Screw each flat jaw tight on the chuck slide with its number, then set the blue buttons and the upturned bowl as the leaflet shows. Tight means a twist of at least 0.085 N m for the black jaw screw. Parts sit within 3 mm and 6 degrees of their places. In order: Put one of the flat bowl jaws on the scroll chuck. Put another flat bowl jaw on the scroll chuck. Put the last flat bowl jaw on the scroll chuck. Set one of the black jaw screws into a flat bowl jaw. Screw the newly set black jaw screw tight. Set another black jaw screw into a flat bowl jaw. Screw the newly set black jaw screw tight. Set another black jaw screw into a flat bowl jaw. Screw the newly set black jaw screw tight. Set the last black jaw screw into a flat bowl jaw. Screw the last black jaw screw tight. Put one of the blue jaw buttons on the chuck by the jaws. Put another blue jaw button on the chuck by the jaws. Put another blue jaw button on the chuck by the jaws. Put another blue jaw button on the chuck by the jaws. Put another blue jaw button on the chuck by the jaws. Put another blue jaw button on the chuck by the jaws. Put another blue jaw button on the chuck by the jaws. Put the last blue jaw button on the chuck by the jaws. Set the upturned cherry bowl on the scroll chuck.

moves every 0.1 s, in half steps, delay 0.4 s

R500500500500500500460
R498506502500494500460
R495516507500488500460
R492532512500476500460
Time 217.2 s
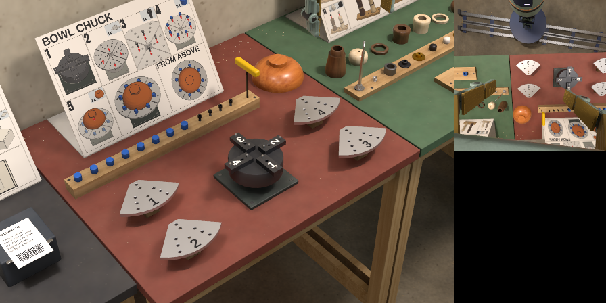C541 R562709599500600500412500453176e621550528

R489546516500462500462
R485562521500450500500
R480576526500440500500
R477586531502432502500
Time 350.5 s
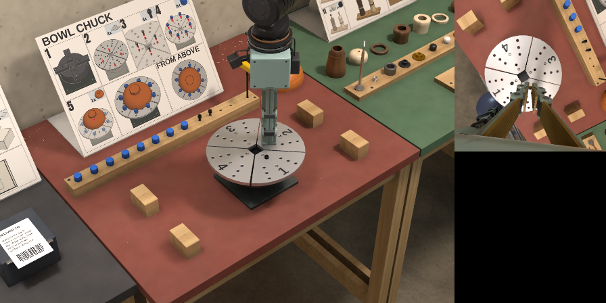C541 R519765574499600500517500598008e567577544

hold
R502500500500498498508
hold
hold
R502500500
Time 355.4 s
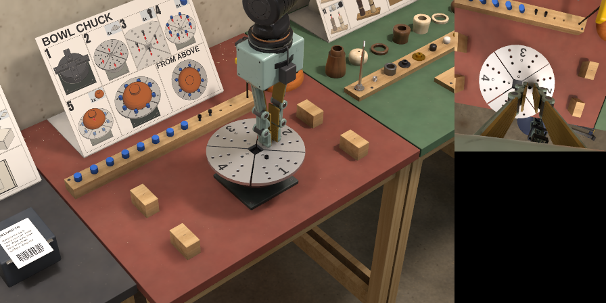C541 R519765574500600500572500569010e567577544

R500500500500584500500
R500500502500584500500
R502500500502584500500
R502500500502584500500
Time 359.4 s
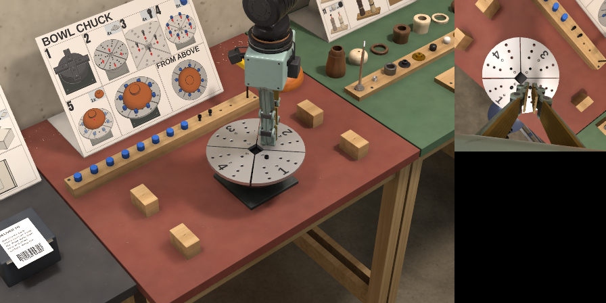C541 R519765574500600500530500595009e567577544

hold
hold
hold
hold
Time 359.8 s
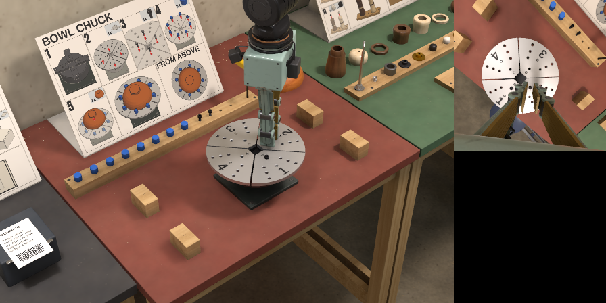C541 R520765574500600500530500595016e567577544

hold
R498502500
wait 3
R500500500500502500500
R500500500500498500500
R500498500500468500500
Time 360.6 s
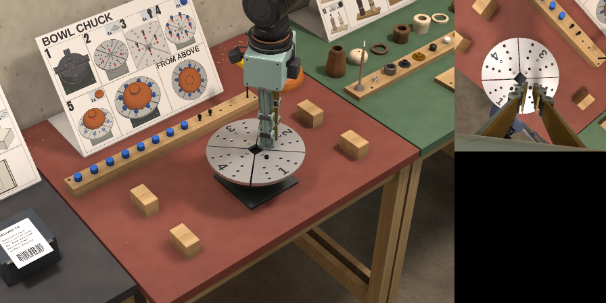C541 R519765574500600500530500595016e567577544

R500498500500436500500
R500498498500420500500
R500500498500418500500
R500500500500418500500
R500500502500418500500
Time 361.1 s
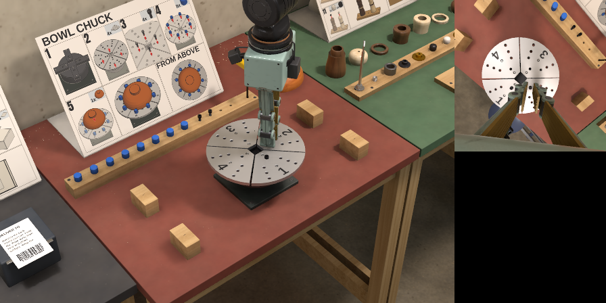C541 R519765574500600500516500599016e567577544

R502500500500418498500
R502500500500418498500
R500500500500420500500
R500500500498418500500
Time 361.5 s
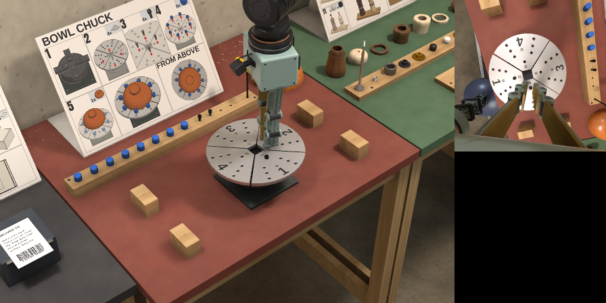C541 R519765574500600500457500590016e567577544

R500500500498418500500
R498500500500418500500
R500500500500418500500
R500500500500418500500
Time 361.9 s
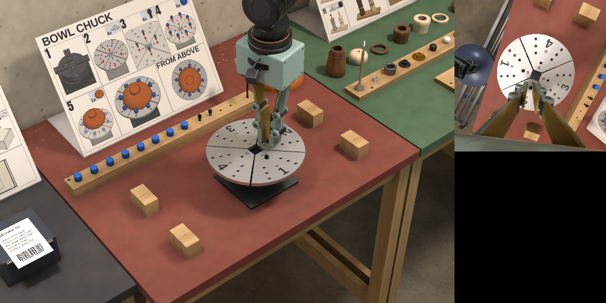C541 R520765574500600500413500550016e567577544

R500502500500418500500
R500500500500418500500
R500500500500420500500
R500500500500418500500
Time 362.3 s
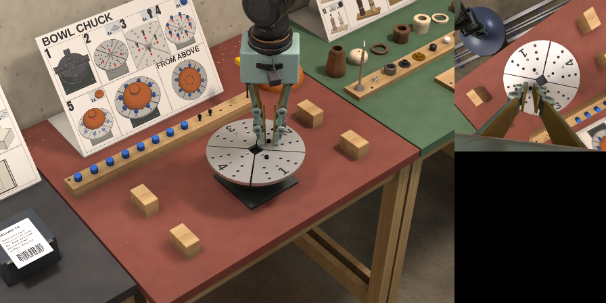C541 R519765574501600500400501491016e567577544

R500500500500418500500
R500500500500418500500
R500500500500420500500
R500500500500418500500
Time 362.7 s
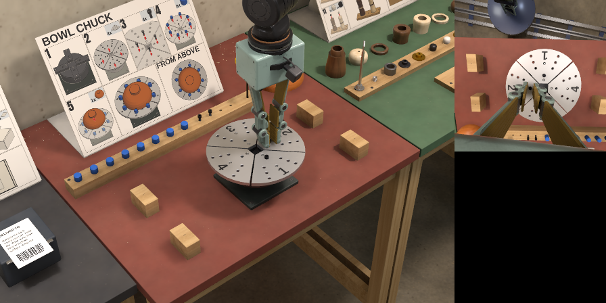C541 R519765574501600500423501436016e567577544

R500500500500418500500
R500500500500418500500
R500500500500418500500
R500500500500418500500
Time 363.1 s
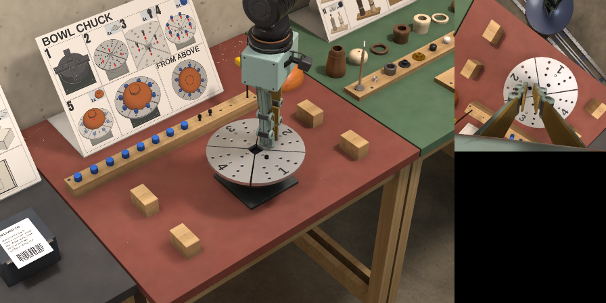C541 R519765574501600500473500404016e567577544

R500498500500418500500
R500498500500418500500
R500500500500418500500
R500502502500418500500
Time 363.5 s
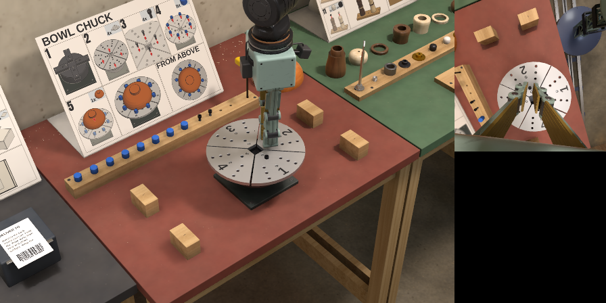C541 R519765574500600501533500405016e567577544

R500500502500418500500
R500500500500418500500
R500500498500418500500
R500500500500430500500
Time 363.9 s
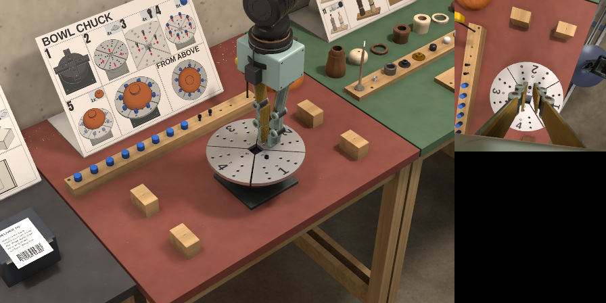C541 R519765574500600501581500441016e567577544

R500500500500460500500
hold
R500500500
R500500500500500500484
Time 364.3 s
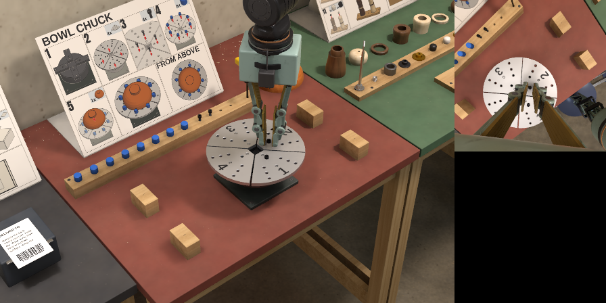C541 R519765574500600501600500497016e567577544

hold
R500500500
hold
hold
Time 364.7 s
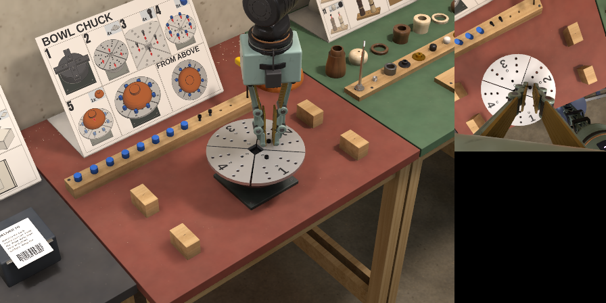C541 R519765574500600500600500508016e567577544

hold
hold
hold
R502500500500510498500
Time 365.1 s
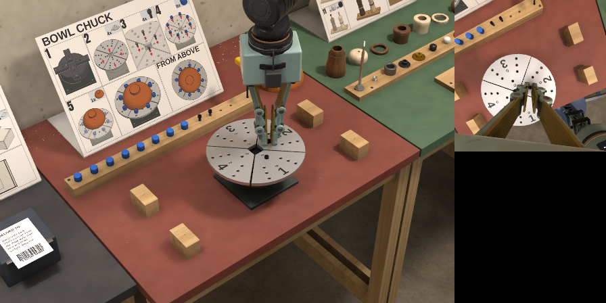C541 R519765574500600500600500508008e567577544

R500500500500540498500
R500500500500568500500
R500500500500582500500
R502500500500582500500
R502500500500582500500
R502500500500582500500
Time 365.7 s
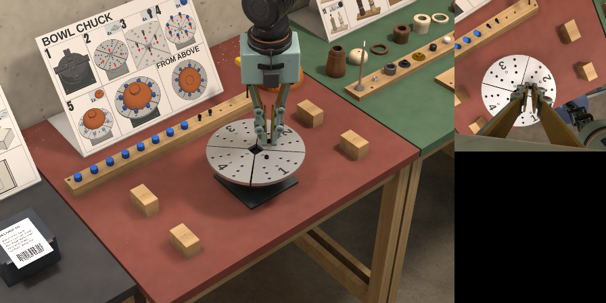C541 R519765574500600500599500489008e566577544

R502500500500582500500
R502500500500582498500
R502500500500582498500
R502498500500580500500
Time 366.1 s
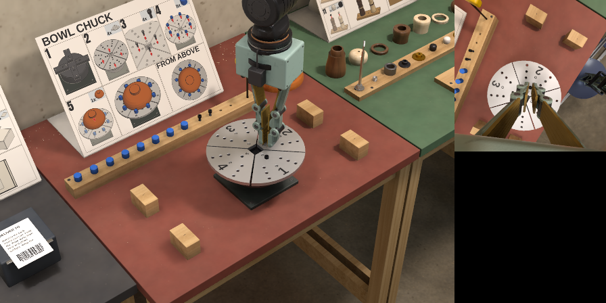C541 R518765574500600501575501434008e567577544

R504498499500582500500
R504498499500582500500
R502500500500582498500
R502500498500582500500
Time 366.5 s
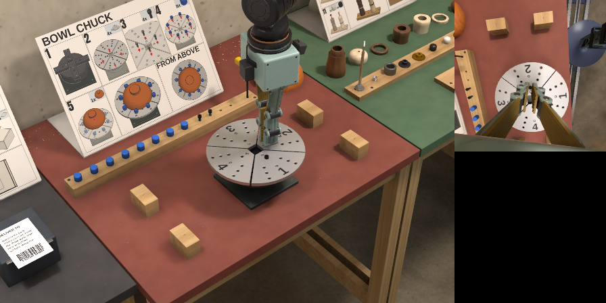C541 R518765574501600501525500403008e567577544

R500500498500582500500
R502500500498582500500
R502500500498582500500
R502500500500580500500
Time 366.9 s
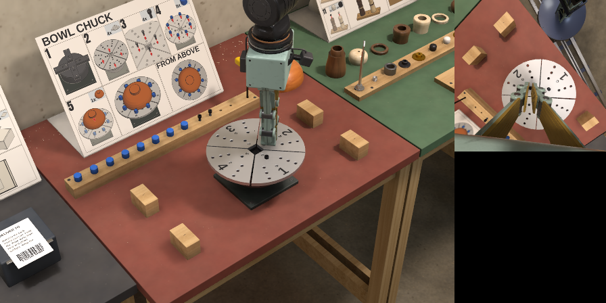C541 R519765574501600501465501406008e567577543

R500500500500582500500
R500498500500582498500
R500498500498582500500
R502500500500582500500
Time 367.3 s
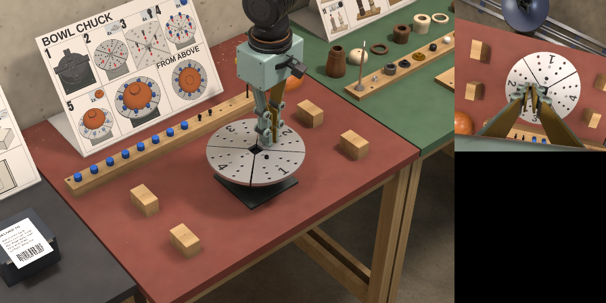C541 R519765575500600500418500442008e567577544

R502500500502580500500
R500500500500494500500
hold
hold
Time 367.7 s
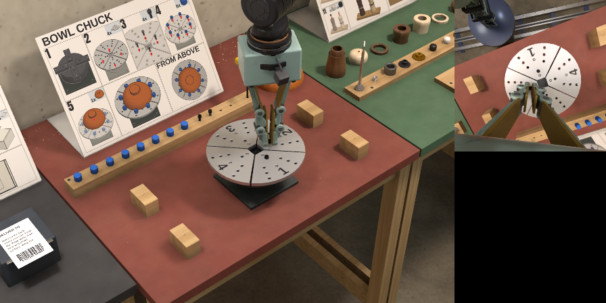C541 R519765575501600499400501499008e567577544

hold
hold
R500500500500498500514
R500500500498498500511
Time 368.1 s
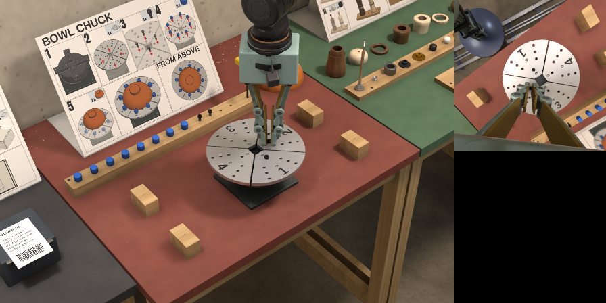C541 R519765575500600499400500504008e567577544

hold
hold
hold
R498492500
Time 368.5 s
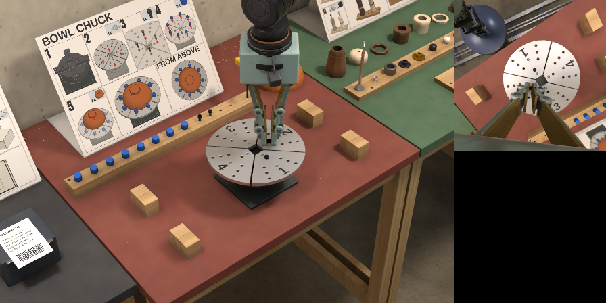C541 R519765575501600499400501503012e567577544

R496482503500496500500
R492478510500484500500
R485482521500470500505
R475488533500454500500
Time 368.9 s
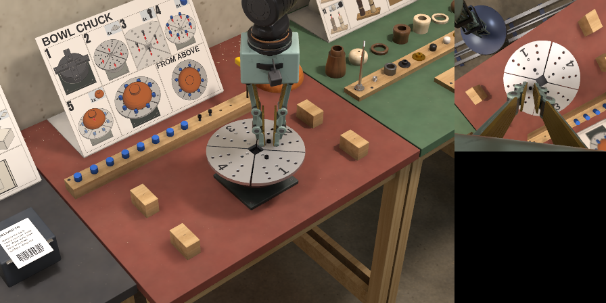C541 R519765575501600499400501503019e567577544

R469492542500440500500
R464496549500432500497
R461500554500426500500
R461504554502426500500
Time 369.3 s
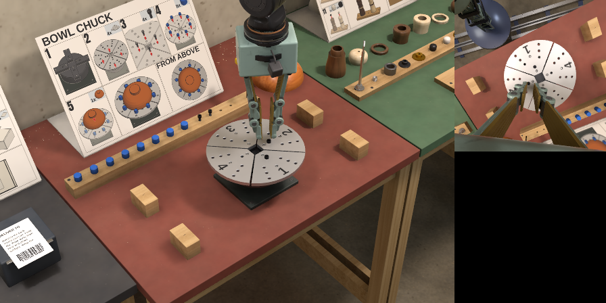C541 R516761579501600499402501482024e568577544

R461506554502424502500
R461506554502424502500
R461506556502426502500
R461508554502426502500
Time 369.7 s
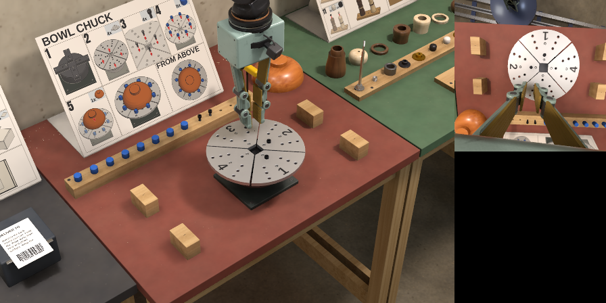C541 R508760589502600499424501435021e565581550

R459512556500424502500
R459516556500424502500
R459522554503426504500
R460526552503426504500
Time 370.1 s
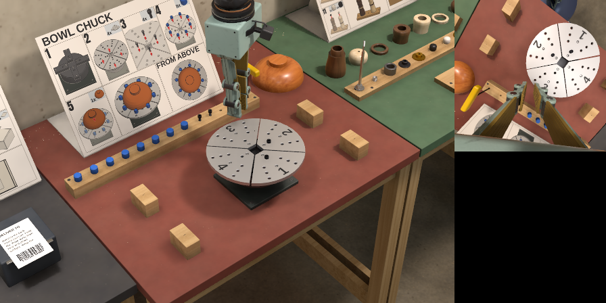C541 R499762600502600500469500405021e560588555

R460530552503426504500
R466536549502436502500
R472538539503448504500
R482536526503466504500
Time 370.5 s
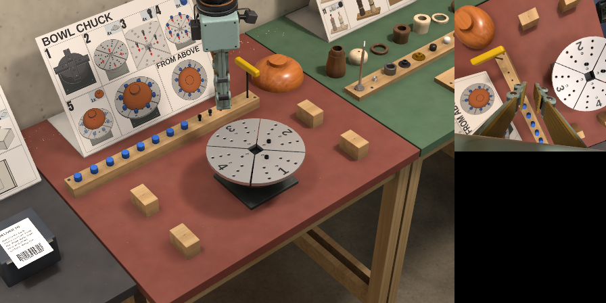C541 R490765611502600500524499403021e555597562

R490532514503482504500
R495520505502492502500
R498508500502498502500
hold
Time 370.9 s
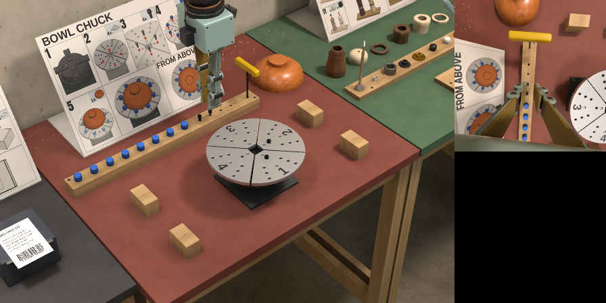C541 R484773619502600500559499420021e550606569

hold
hold
hold
hold
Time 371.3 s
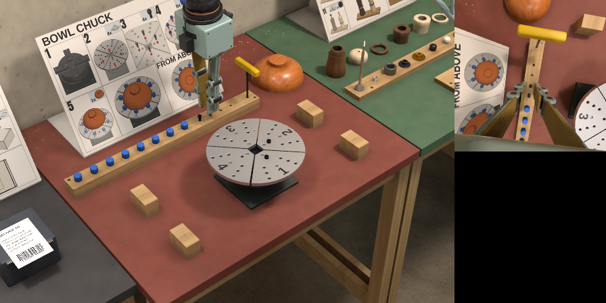C541 R484776620501600501562500422021e549608569

R502508502
R502516502
R502520502
R500514502500502500479
R500506502
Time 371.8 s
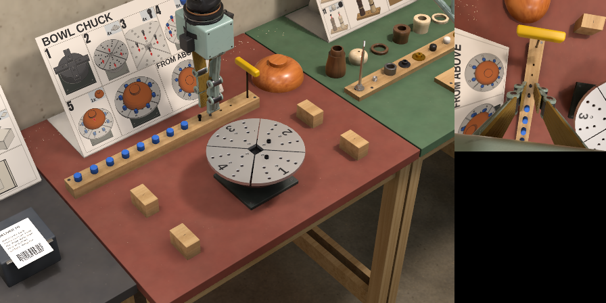C541 R484776620501600501562500422021e549608569

hold
hold
hold
hold
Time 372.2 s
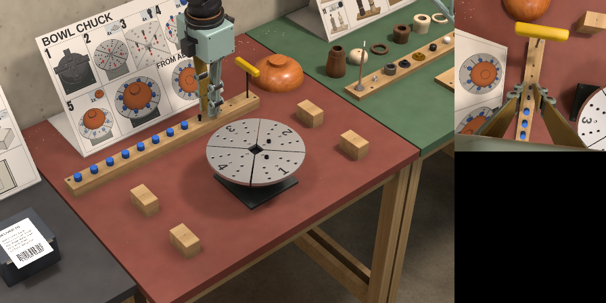C541 R484779620501600501561500421021e548610570

R500498498
R500484498500498500500
R499464496500496500500
R503446483500484500500
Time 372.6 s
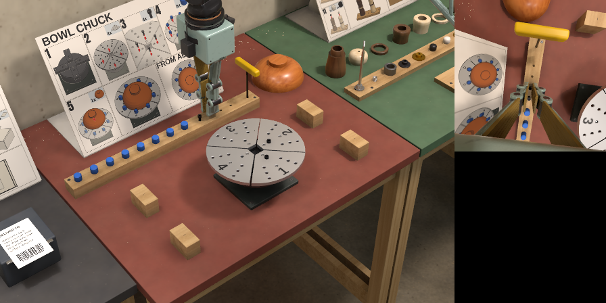C541 R484779620501600501561500421009e548609570

R508440464498470500500
R516438442498450500500
R522444429498436498500
R526458418499426496500
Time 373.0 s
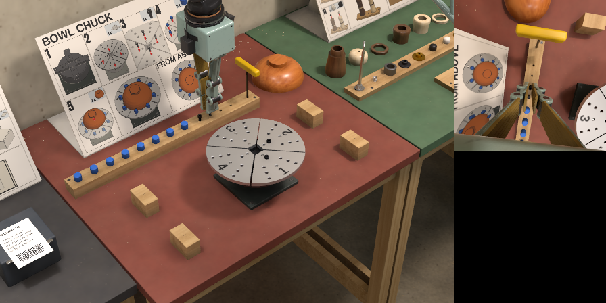C541 R484774620500600501563501423009e550605568

R529470414497424496500
R529478410497422496500
R527482410497422496500
R527488410497422496500
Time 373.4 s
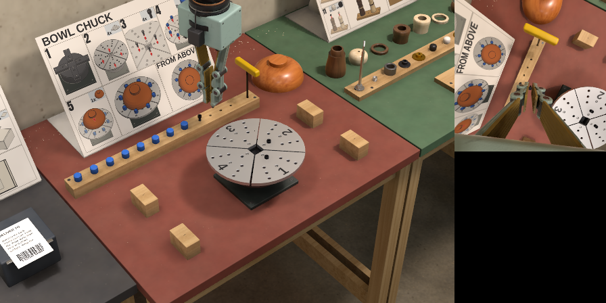C541 R488762607499600502588502453009e556592557

R527492412495422497500
R527496414495422497500
R526500418495426497500
R522506429498436498500
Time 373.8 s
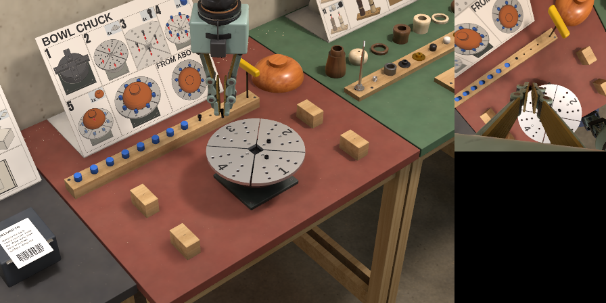C541 R494758589499600502600501508009e560583545

R516512440498446498500
R511516457496462499500
R506516475496478499500
R503510491
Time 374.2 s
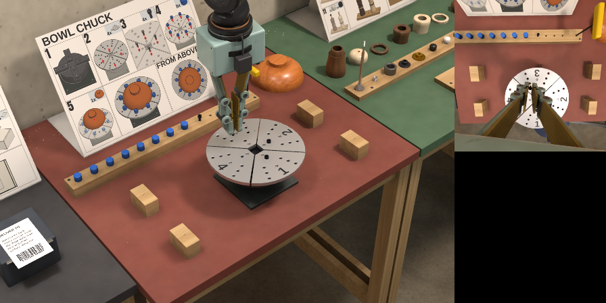C541 R500757571499600502581500559009e562577536

hold
R502500500500500500500
hold
hold
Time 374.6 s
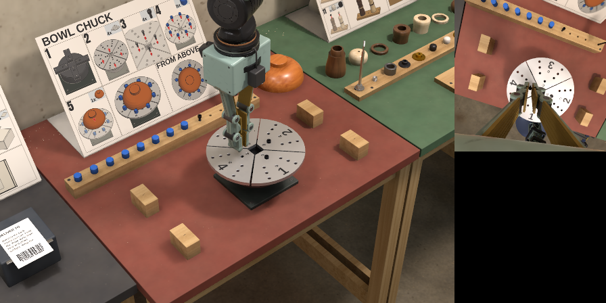C541 R502760563499600501564500577009e561578534

hold
hold
hold
R503502495
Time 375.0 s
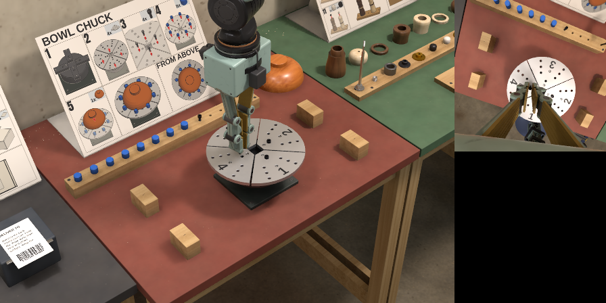C541 R503760563499600500564500577009e561578534

R507502495
R505502495
R504502497
R500504500
R500506500
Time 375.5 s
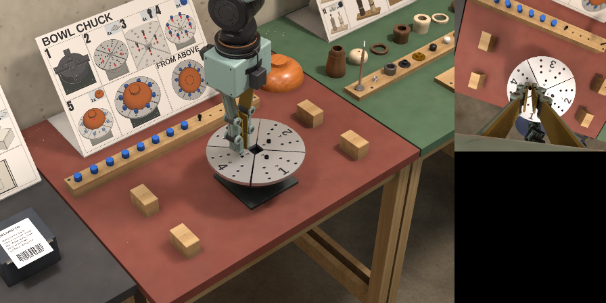C541 R503760563499600500564500577009e561578534

R500508500
R500510500
R500510502
R500510502
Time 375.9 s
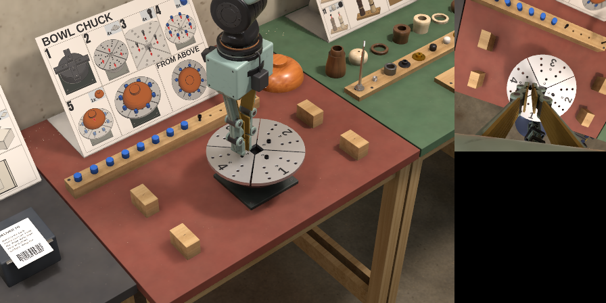C541 R504761562500600500564500577009e561578534

R500506500
R500506500
R500506500
R500506500
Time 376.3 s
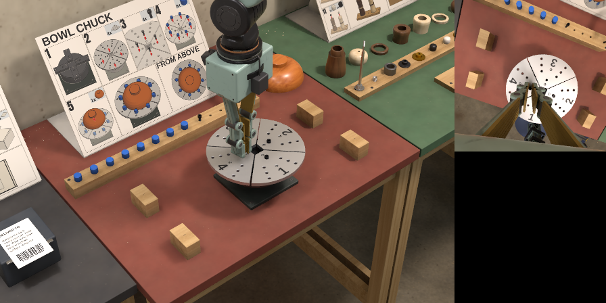C541 R504763563500600500564500577009e559579535

R500500500
hold
hold
hold
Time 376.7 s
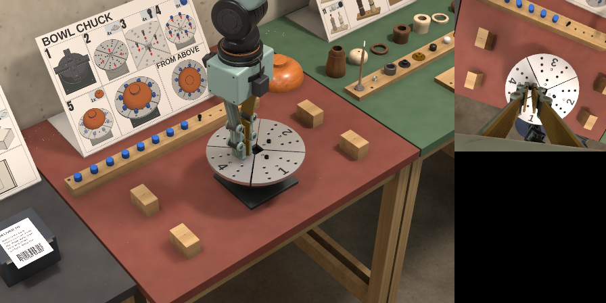C541 R504764562499600500564500577009e559580535

hold
hold
R498500500500502500507
R498500500500508500500
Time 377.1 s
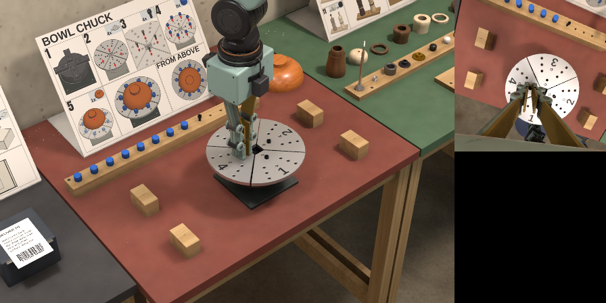C541 R504764562499600500564500577009e559579535

R498502500500536500500
R498502500500566500500
R498502500500582500500
R498502500500584500500
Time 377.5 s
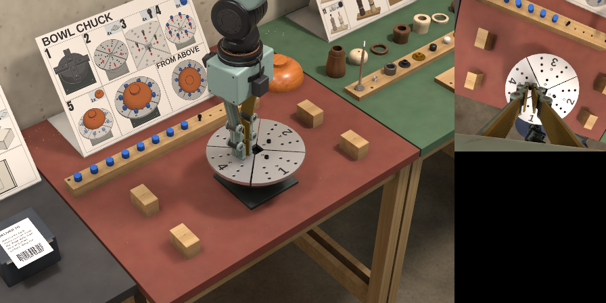C541 R504764562500600500566500575009e559580535

R498502500500584502500
R498502500502584502500
R498502500500584500500
R498502500500584500500
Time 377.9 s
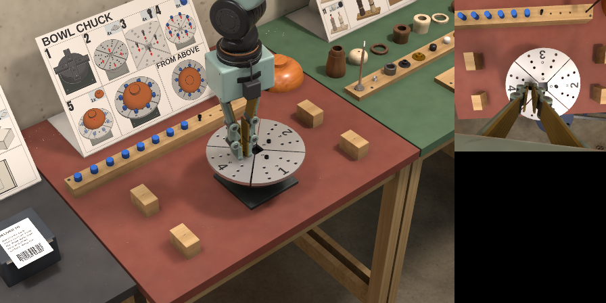C541 R504764562500600500595500531009e558580536

R498502500500584502500
R498502500502584502500
R496502501500584500500
R496502501498584500500
